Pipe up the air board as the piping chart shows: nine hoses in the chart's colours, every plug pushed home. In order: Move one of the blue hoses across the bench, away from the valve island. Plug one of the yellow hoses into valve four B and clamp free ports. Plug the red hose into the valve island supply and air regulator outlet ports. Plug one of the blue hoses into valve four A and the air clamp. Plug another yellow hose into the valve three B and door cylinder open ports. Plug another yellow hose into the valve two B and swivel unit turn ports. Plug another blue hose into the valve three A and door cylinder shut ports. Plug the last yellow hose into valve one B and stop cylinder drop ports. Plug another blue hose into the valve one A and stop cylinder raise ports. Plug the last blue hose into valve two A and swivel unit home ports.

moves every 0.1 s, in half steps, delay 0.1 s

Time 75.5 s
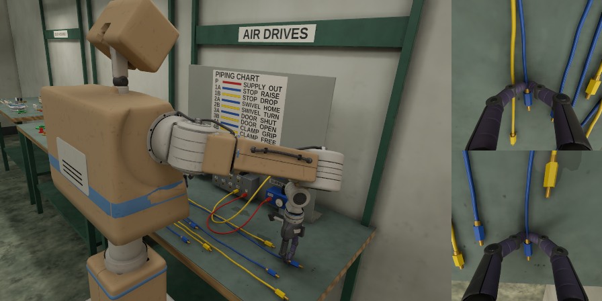C518 R566655447500600500567500574001t500492647i500509648e563558400 L461655545500600500440500420001t500509647i500492647e415560552

R499470499 L496468499
R496460499 L496460499
R496470499 L497472497
R499486499 L499486499
hold
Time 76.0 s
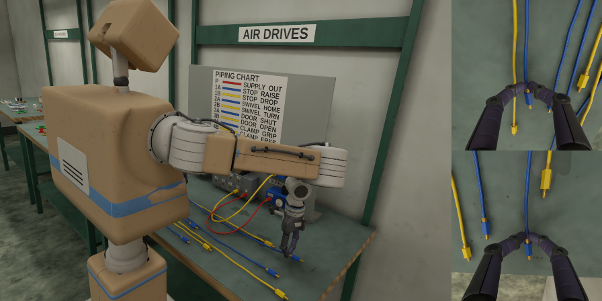C518 R566649447500600500567500574001t500492647i500509648e564555399 L461649545500600500440500420001t500509647i500492647e413556553

hold
hold
hold
hold
hold
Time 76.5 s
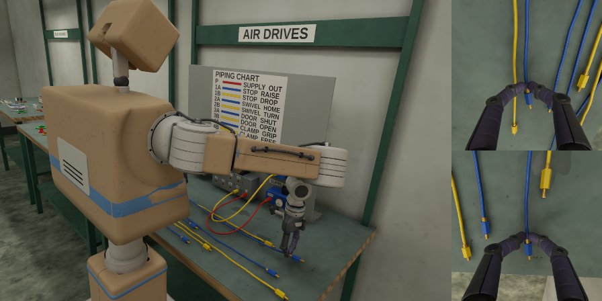C518 R566649447500600500567500574001t500492647i500509648e564555399 L461649545500600500440500420001t500509647i500492647e413556553

R489494491500498500500 L490496493501504499500
R479490481500494500500 L482492481501508499500
R465486464500486500500e505488473 L468488467500516500500e486490505
R448482450500480500500 L455484451500524500500
R436478437500476500500 L446480439500532500500e480480508
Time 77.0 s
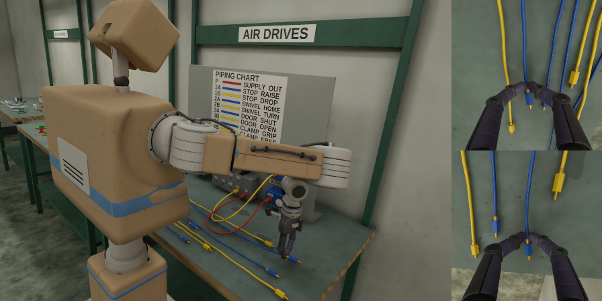C518 R563648443500600500563500577001t500492647i500509648e565554395 L458648542500600500435501424001t500509647i500492647e411556554

R431474436500474500500 L441478434500536500500e489476506
R443466453503470500500e502478465 L450470443500536500500e491466506
R456456475504468501500e502466482 L462464456500538500500e500458503
R477442508507468501500e503456497 L486452477501538496500e500452500
R494432534510468499500e500448508 L507442499503536492500e499470501
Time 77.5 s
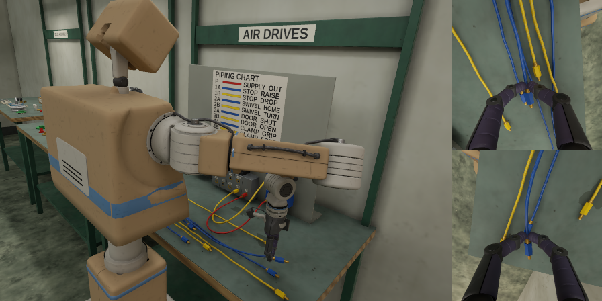C518 R548640431501600503543497590001t500492647i500509648e565549384 L446641527502600501415502447000t500509647i500492647e407548556

R508426551511466497500e500450514 L525432517504534490500e482454504
R512424561513464499500e498456516 L535428530503534489500e479446501
R515422567513464499500 L543424536504536487500t500471482e477444500
R513424568514466497500 L545428534506536486500
R508430574514466497500 L551438532506536486500
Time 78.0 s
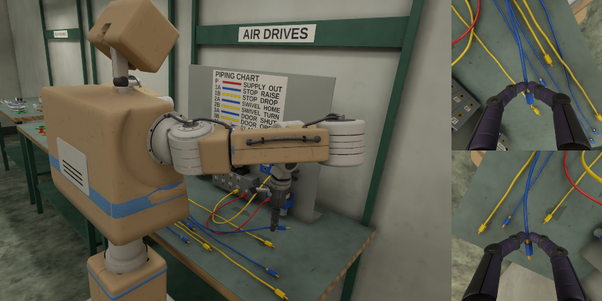C518 R551620446500599514511486598001t500492647i500509648e565537387 L454623533513599503403513480000t500509647i500493647e403536556

R500440578514466497500 L553454526506534486500
R492448586514466497500 L563478519506534486500
R486456589516466499500 L569500511506534486500
R482460596517466497500e489478558 L578518505506534486500
R480462597516466496500e487480563 L582528501506534486500
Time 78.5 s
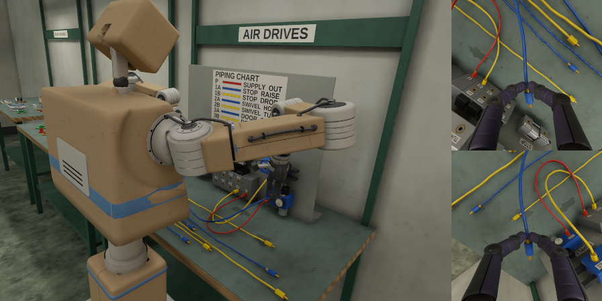C518 R550607468495596526481474595001t500492647i500509648e564531396 L470617538525597502404525511000t500509647i500493647e404533555

R478466597516466496500e484486566 L582534498506536486500
R478472597516466499500e481498569 L582536498506536483500
R479480599517466497500e479506568 L581534500506534483500
R478490597516468496500e475512572 L581534500506534483500
R478504594516468496500 L583536500506534486500
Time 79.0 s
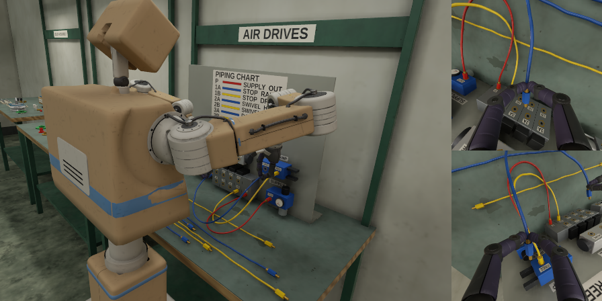C518 R544600494488593536453463580001t500492647i500510648e559528413 L492625539537593496416535541000t500509647i500494647e415540553

R479518587514472497500 L579538498506534486500
R482532568511478497500 L569536497506528486500
R481542552509484497500 L559534495504524487500
R485538531 L540526495503518492500
R491528514503498500500 L523518495503510494500
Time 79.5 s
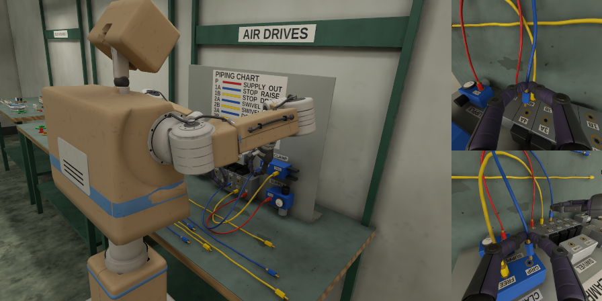C518 R539608513481590540437458565001t500492647i500510648e552533429 L511635539544589489433541562000t500509647i500494647e428549547

R496514504 L509508494
hold
L499498499
hold
hold
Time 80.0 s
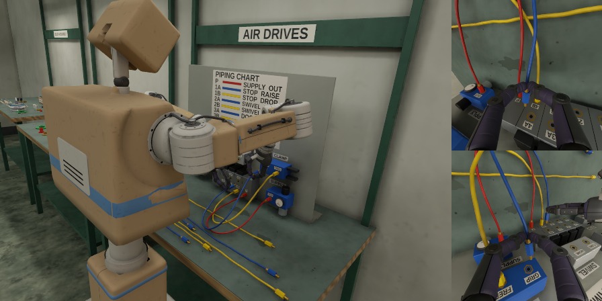C518 R539611514481589541437457564001t500492647i500510648e551536431 L513637538545588489436541564000t500509647i500494647e430551546

hold
hold
L497496497
R499496496
hold
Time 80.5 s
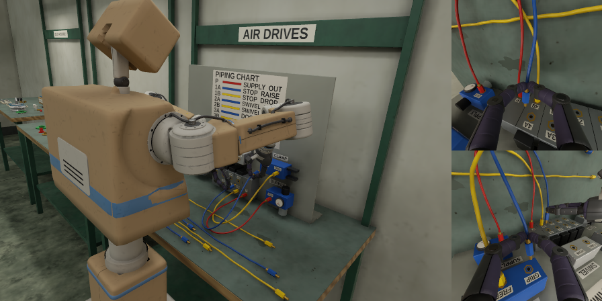C518 R539611514481589541437457564001t500492647i500510648e551536431 L513637538545588489435541564000t500509647i500494647e431551546

hold
hold
R504496501 L501496507
R513496507 L503494517
R518498513 L504494524
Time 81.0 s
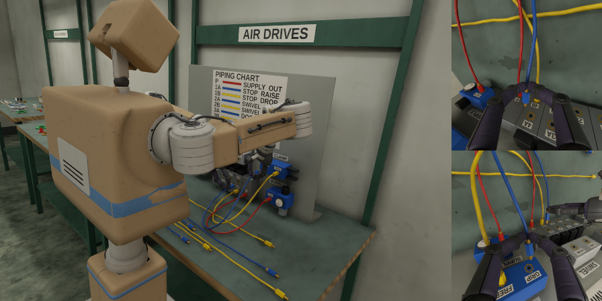C518 R540610515481589541437457564001t500492647i500510648e551536431 L514637540545588489435541564000t500509647i500494647e431551545

R518498513 L504494524
R514498509 L503496520
R507496504 L500496511
hold
hold
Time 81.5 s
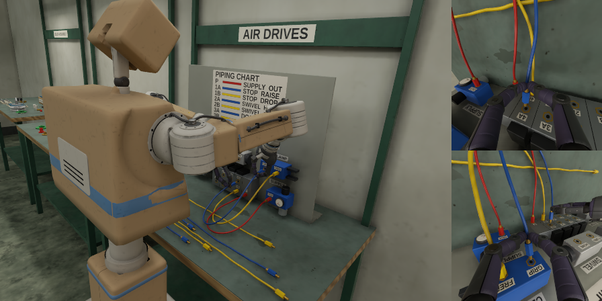C518 R544610518481589541437457564001t500492647i500510648e549537434 L515636545545588489436541564000t500509647i500494647e432551545

hold
hold
R503498500 L501498504
R507498504 L506498509
R508498509 L508498509
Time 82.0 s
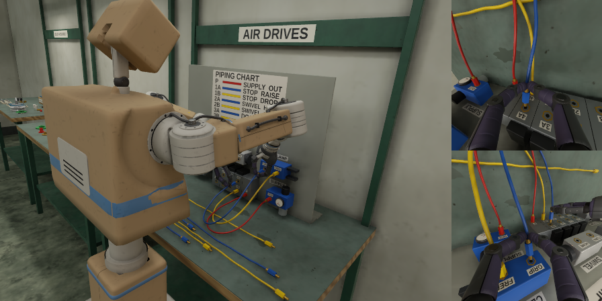C518 R545610518481589541437457565001t500492647i500510648e549537435 L515636546545588489435541564000t500509647i500494647e432551544

R507498507 L507498507
R504500504 L503498506
R501498501 L503496503
R500490500 L503492500
R500484500 L504486499
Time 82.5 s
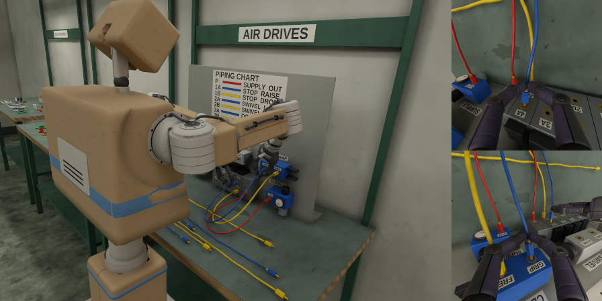C518 R546611520481589541437457564001t500492647i500510648e546537438 L517637547545589489436541564000t500509647i500494647e435552543

R499480501 L506482497
R500480503 L507482499
R504486507 L510486504
R510492510 L511490511
R513496513 L513494516
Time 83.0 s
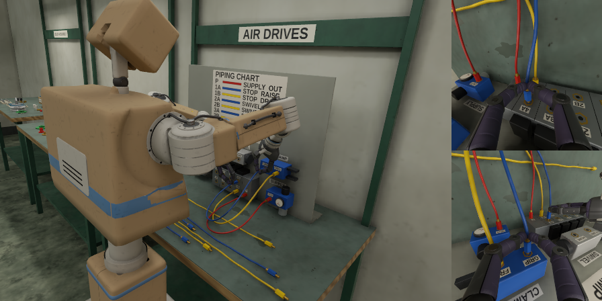C518 R546607521481589541437457564001t500492647i500510648e545535439 L518634547545589488435541564000t500509647i500494647e436551541

R514498514 L514496514
R518498516 L515496519
R520496517 L518496521
R518496516
hold
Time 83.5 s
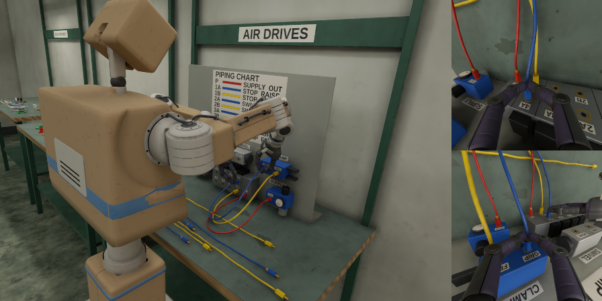C518 R548607524480589540437457564001t500492647i500509648e539537445 L521634549544589487436541564000t500509647i500494647e441552537

L510494513i500537473
L510494513
hold
Rt500531481i500459472
Rt500523486i500468480 L508496511t500479488i500528482
R510496507t500506495i500488493 L507496510t500494495i500508494
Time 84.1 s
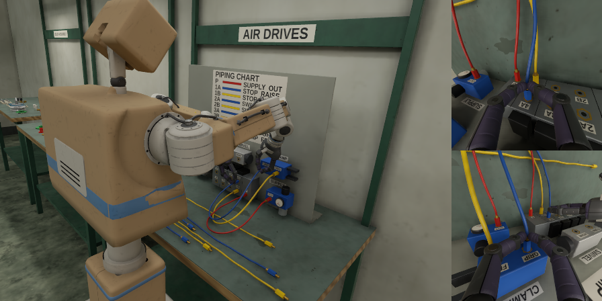C518 R548607524480590540437457564001t500492647i500509648e538537446 L521634549544589488436541564000t500509647i500494647e442553536

R506496503t500495498i500503498 L506496506t500505499i500493499
R503496500t500493499i500506499 L503496503t500507500i500491500
R501496496t500493500i500507500 L497496497t500508501i500490501
R494494491i500507501 L492492491t500506501i500489502
R495484483t500499500i500506501 L486482491t500501500i500492502
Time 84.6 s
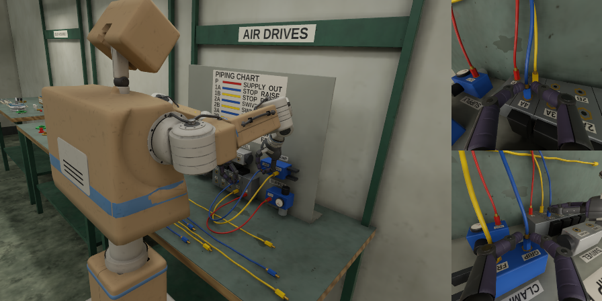C518 R549608524481589541437457565013t500484646i500514646e540536444 L521634550545589489435541564012t500516646i500487646e440552539

R495472474500502500500t500501500i500502501 L476470495500498500500t500499500i500499501
R498460463497508500500i500499500 L465462498499492501500i500502500
R498458452496514501500 L455460502496486504500t500499500i500503500
R495468443493520504500i500498500 L448472506496478507500
R492482435490528504500 L442486509493470510500
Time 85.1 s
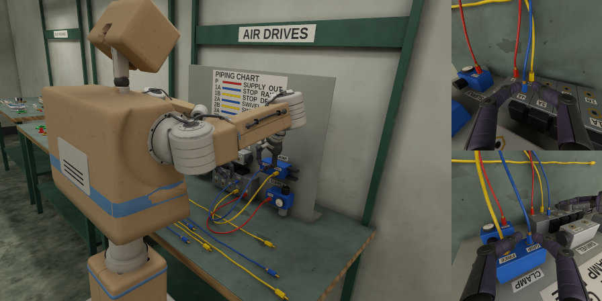C518 R549600517484590541442458569015t500485646i500516647e547531435 L514627550545589491430541559015t500516646i500484647e431547545

R488492431487532504500e527490456 L440500511493466513500
R487498429487534504500e523492461 L439508512493464513500e474496514
R485500428486536505500e520496463 L439514512494464511500
R485502428486536505500e517498466 L439514512494464511500
R487504429487536504500e513490468 L440516511493464513500
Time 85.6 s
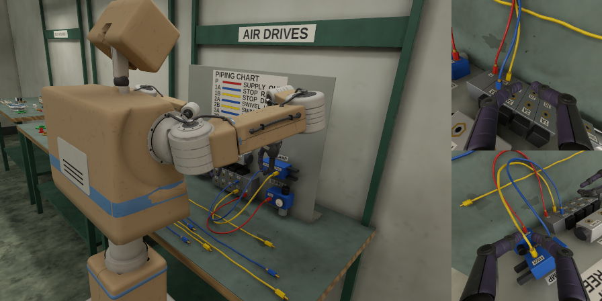C518 R547599499492593535467464587014t500485646i500515647e556529422 L498629554538593499412536532014t500515646i500485647e421545551

R487508432487536504500e509488472 L438516511493462513500
R488518439487536507500e506492480 L439516512493462513500
R488528448486536505500e503496492 L439514512493462513500
R491542459486536505500e500506506 L440514513494462511500
R492554469487534504500e498520516 L439516512494462511500
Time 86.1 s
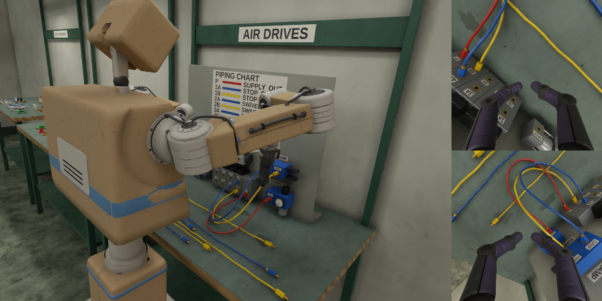C518 R544604484499596526498474596014t500485646i500515647e558527414 L483633557527596504404527498014t500515646i500485647e414546554

R495564480487536504500 L439516512493462513500
R495566486487536504500 L442514512493464513500
R496566490487536504500 L440514513493464513500
R497568489487536504500 L439516512494462511500
R499568490489536503500 L439514512494462511500
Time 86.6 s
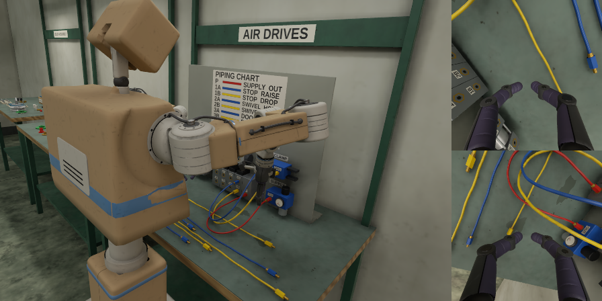C518 R543619480501599516527485595014t500485646i500515647e558535420 L469638561517598505407517468014t500515646i500485647e407549556

R497568491490536504500 L440514511493464513500
R497568491490536504500 L442516512493464513500
R497566491489534503500 L446518511494464511500
R497562491490530501500e481538527 L453520509496466510500
R497554491491526503500e483534522 L462522507496472510500
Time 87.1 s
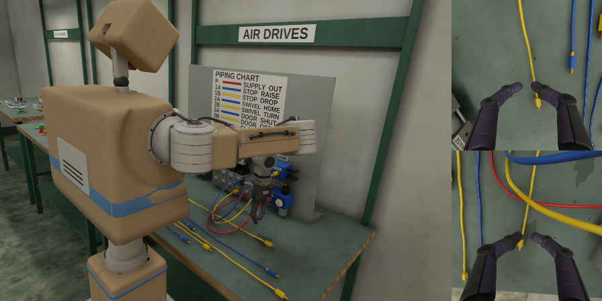C518 R543638478501600505556496582014t500485646i500515647e555547427 L454643564505600503421506438014t500515646i500485647e401552557

R499540496496518501500e487526513 L476520504496482507500
R499526496499510501500 L489514500499490504500
R499510496500504500500 L497506497
L499500496500498500500
R500498497
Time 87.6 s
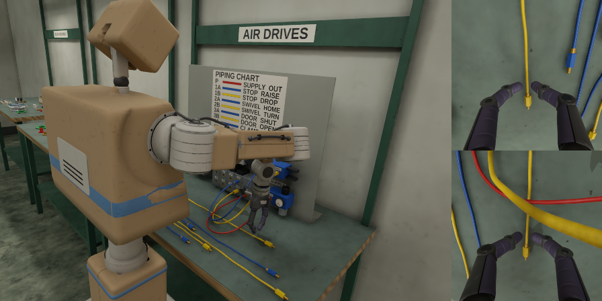C518 R543648477500600500568500574014t500485646i500515647e552553430 L448648566500600500432500427014t500515646i500485647e401554557

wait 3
L500496497
hold
L503496497
hold
hold
